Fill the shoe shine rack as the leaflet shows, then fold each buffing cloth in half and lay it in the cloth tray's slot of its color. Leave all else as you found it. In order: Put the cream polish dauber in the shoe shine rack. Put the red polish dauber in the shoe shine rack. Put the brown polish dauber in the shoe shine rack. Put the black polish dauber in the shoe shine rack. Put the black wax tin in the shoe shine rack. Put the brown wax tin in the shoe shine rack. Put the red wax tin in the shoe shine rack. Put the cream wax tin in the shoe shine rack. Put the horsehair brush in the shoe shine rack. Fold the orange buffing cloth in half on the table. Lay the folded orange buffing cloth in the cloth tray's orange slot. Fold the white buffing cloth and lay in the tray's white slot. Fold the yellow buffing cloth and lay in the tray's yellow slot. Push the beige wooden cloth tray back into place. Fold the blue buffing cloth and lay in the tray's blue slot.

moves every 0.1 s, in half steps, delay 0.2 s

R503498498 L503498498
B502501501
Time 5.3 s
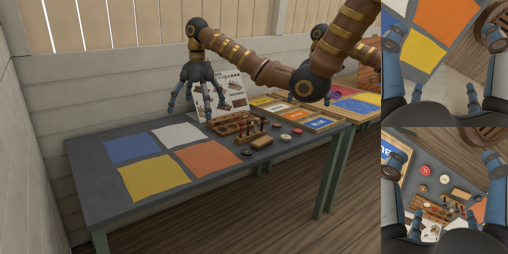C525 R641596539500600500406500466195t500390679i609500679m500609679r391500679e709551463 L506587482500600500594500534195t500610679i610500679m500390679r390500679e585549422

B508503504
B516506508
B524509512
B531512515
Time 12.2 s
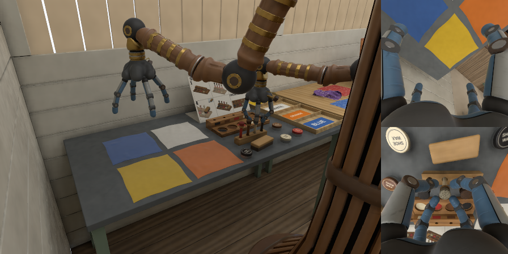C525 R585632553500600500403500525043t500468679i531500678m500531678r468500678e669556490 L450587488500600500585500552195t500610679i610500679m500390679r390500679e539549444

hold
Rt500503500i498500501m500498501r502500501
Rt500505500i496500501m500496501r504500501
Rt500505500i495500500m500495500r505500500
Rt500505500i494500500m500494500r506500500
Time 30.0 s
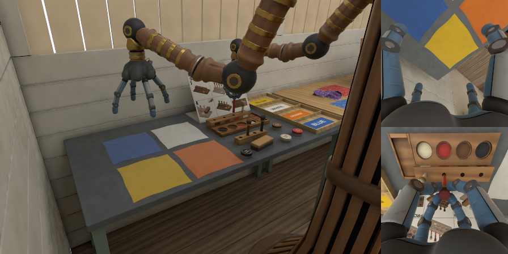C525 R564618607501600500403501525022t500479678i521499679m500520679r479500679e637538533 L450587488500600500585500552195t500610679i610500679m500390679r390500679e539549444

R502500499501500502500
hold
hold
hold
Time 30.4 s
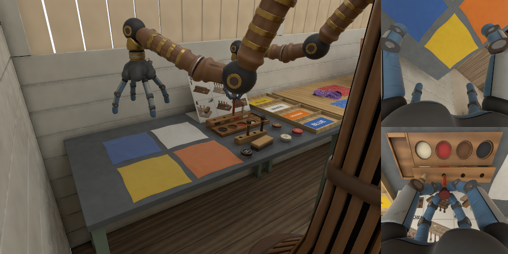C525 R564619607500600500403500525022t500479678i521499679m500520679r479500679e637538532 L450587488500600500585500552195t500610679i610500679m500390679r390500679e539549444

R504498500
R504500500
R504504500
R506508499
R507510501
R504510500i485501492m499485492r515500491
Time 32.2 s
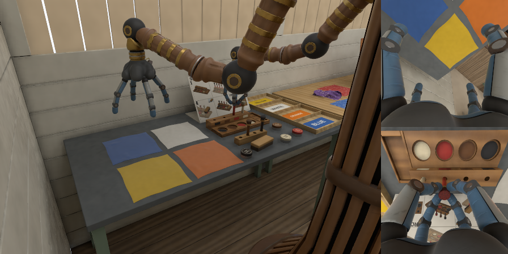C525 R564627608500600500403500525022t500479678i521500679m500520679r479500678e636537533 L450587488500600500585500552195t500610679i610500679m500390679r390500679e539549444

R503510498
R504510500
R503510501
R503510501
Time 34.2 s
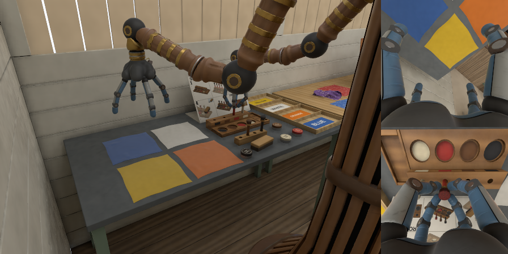C525 R564631608500600500403500525031t500474678i525500678m500525678r475499678e636537534 L450587488500600500585500552195t500610679i610500679m500390679r390500679e539549444

hold
Rm500501500
hold
hold
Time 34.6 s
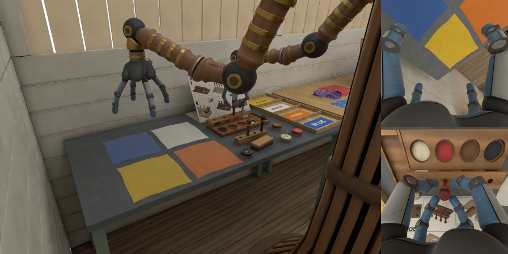C525 R564631608500600500403500525044t500468678i531500679m500532679r469499679e636537534 L450587488500600500585500552195t500610679i610500679m500390679r390500679e539549444

hold
hold
R503488498
R503476498
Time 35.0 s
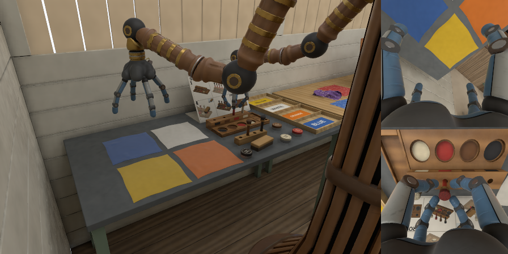C525 R564631608500600500403500525044t500468678i531500679m500532679r469499679e636537534 L450587488500600500585500552195t500610679i610500679m500390679r390500679e539549444

R503462498
R503450494
R504448479
R510454460
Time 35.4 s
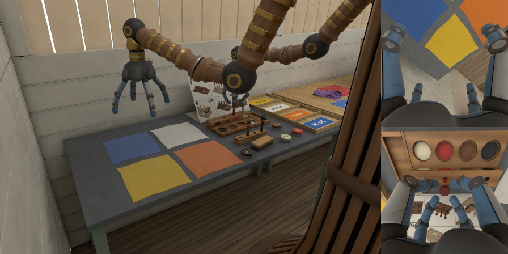C525 R565622607499600501403499525044t500468678i531500679m500532679r469499679e637538532 L450587488500600500585500552195t500610679i610500679m500390679r390500679e539549444

R512472443
R512488431
R512498427
R513500429
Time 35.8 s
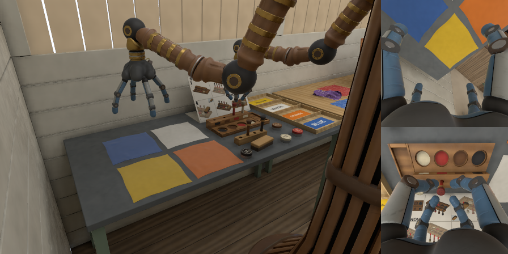C525 R566617596499600501403499525044t500468678i531500679m500532679r469499679e643544523 L450587488500600500585500552195t500610679i610500679m500390679r390500679e539549444

R516502429
R516500429
R514500430
R514500430
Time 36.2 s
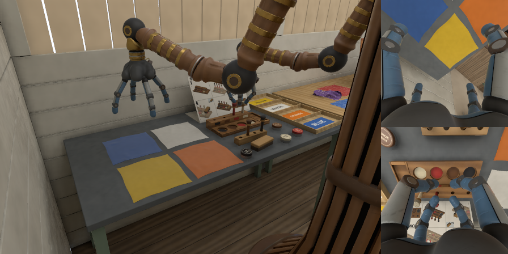C525 R569617580500600501403499525044t500468678i531500679m500532679r469499679e650549513 L450587488500600500585500552195t500610679i610500679m500390679r390500679e539549444

R512500431
R512500431
R514502430
R515504428
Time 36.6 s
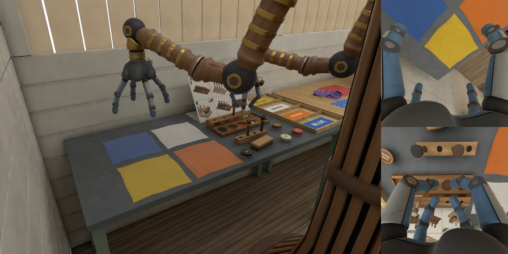C525 R571617565500600501403499525044t500468678i531500679m500532679r469499679e656553503 L450587488500600500585500552195t500610679i610500679m500390679r390500679e539549444

R513506429
R511512434
R510534453
R508554473
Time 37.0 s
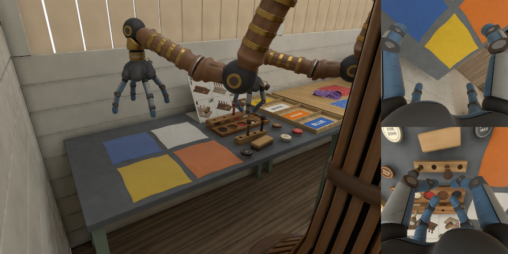C525 R574619548500600501403499525044t500468678i531500679m500532679r469499679e663555495 L450587488500600500585500552195t500610679i610500679m500390679r390500679e539549444

R505554488
R503544496
R502530499
R502518499
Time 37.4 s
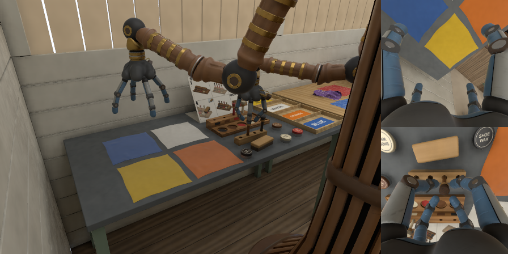C525 R574630546500600500403500525044t500468678i531500679m500532679r469499679e664555493 L450587488500600500585500552195t500610679i610500679m500390679r390500679e539549444

R503508498
hold
hold
hold
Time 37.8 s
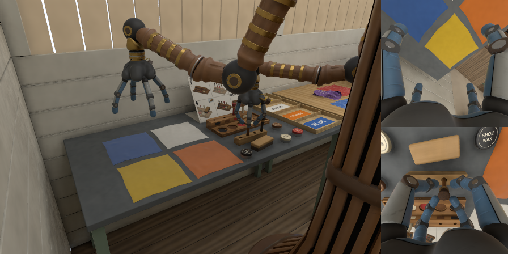C525 R574633546500600500403500525044t500468678i531500679m500532679r469499679e664555493 L450587488500600500585500552195t500610679i610500679m500390679r390500679e539549444

Rt500502500i497500500m500497500r502501500
Rt500504500i495500500m500495500r504501500
Ri495500500r504500500
Rt500504500i495500500m500495500r505500500
Rt500504500i495500500m500495500r505500500
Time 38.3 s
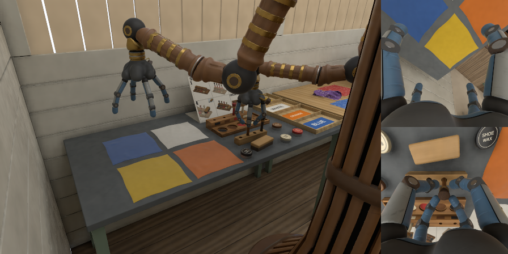C525 R574632546500600500403500525036t500472678i527500679m500528679r472500679e664555493 L450587488500600500585500552195t500610679i610500679m500390679r390500679e539549444

Rt500504500i494500500m500495500r505500500
Rt500504500i494500500m500495500r505500500
Rt500504501i494500500m500495500r505500500
Rt500504501i499500500m500494500r501500500
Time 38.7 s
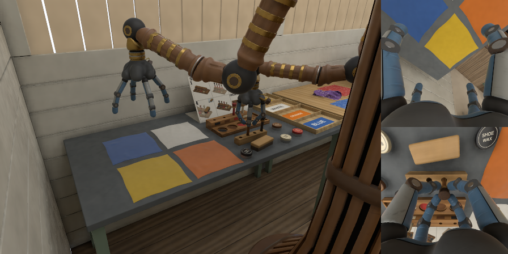C525 R574632546500600500403500525027t500476678i522500679m500523679r477500679e664555493 L450587488500600500585500552195t500610679i610500679m500390679r390500679e539549444

Rt500501500i496500499m500497499r503500499
Rt500504497i491500495m500492496r508500496
Rt500508495i485501492m500487492r514500493
Rt500510494i483501490m500485491r517500491
hold
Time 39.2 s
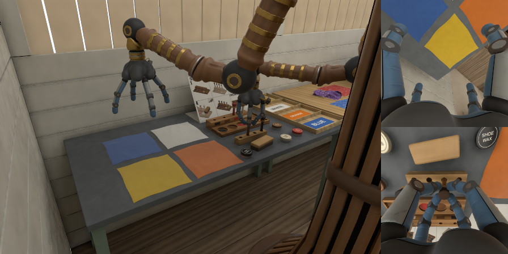C525 R574632546500600500403500525023t500478679i520499680m500521680r478500679e664555493 L450587488500600500585500552195t500610679i610500679m500390679r390500679e539549444

Ri485501492r516501492
Ri485500492r515501492
hold
hold
R502490499
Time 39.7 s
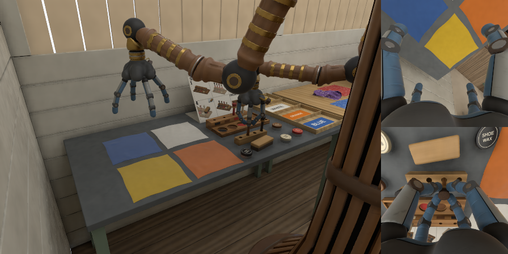C525 R574632546500600500403500525022t500479678i519500679m499520679r478500679e664555493 L450587488500600500585500552195t500610679i610500679m500390679r390500679e539549444

R502478499
R503464501
R504452500
R504440503
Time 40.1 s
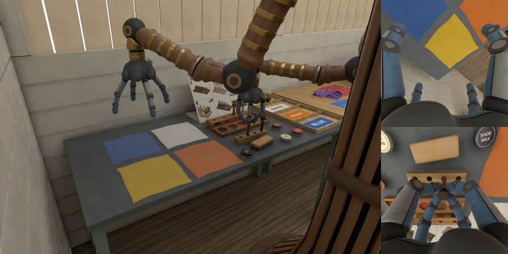C525 R574627546500600501403499525022t500479678i519499679m499520679r478500679e664555493 L450587488500600500585500552195t500610679i610500679m500390679r390500679e539549444

R501436506
R495442519
R486452533
R476470548
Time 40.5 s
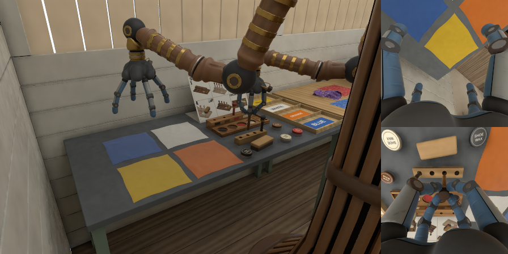C525 R573614549499600501403499525022t500479678i519499679m500520679r478500679e663555494 L450587488500600500585500552195t500610679i610500679m500390679r390500679e539549444

R472488557
R472496561
R474496560
R473498559
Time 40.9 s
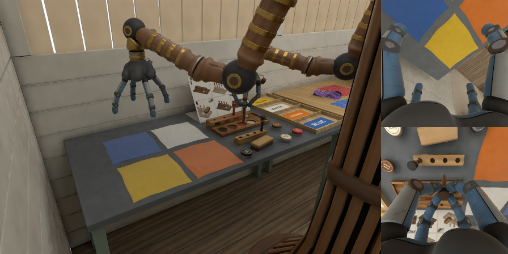C525 R567611560500600500403500525022t500479678i519499679m500520679r478500679e655552503 L450587488500600500585500552195t500610679i610500679m500390679r390500679e539549444

R473498559
R473498559
R474498560
R474498560
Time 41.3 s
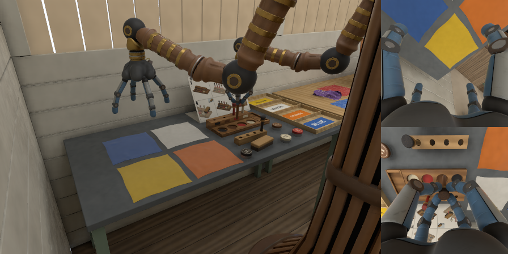C525 R561612573500600500403500525022t500479678i519499679m500520679r478500679e646548513 L450587488500600500585500552195t500610679i610500679m500390679r390500679e539549444

R474498560
R475496558
R475496558
R475500558
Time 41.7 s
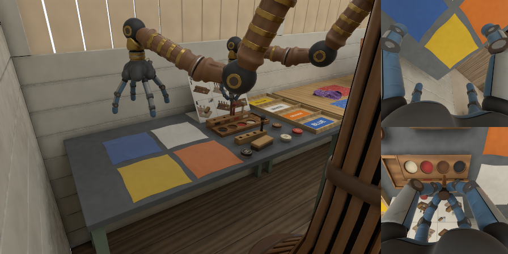C525 R554612587500600500403500525022t500479678i519499679m500520679r478500679e637542523 L450587488500600500585500552195t500610679i610500679m500390679r390500679e539549444

R476506555
R486518536
R496528514
R503526501
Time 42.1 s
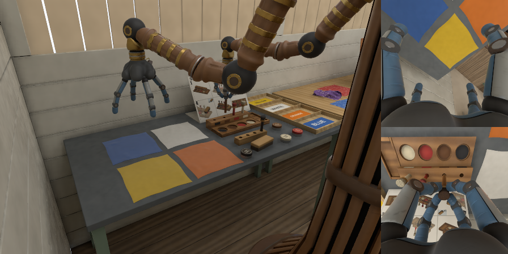C525 R549614598500600500403500525022t500479678i519499679m500520679r478500679e630535532 L450587488500600500585500552195t500610679i610500679m500390679r390500679e539549444

R503516498
hold
R503500498
hold
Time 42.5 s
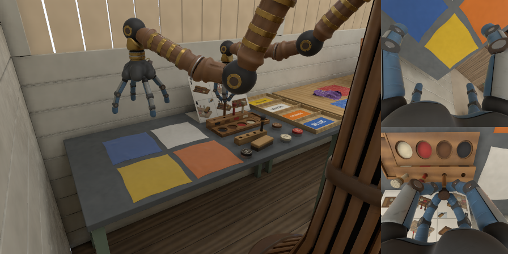C525 R549618598500600500403500525022t500479678i519499679m500520679r478500679e629534532 L450587488500600500585500552195t500610679i610500679m500390679r390500679e539549444

hold
R503500498
R503502498
R503504498
R503506498
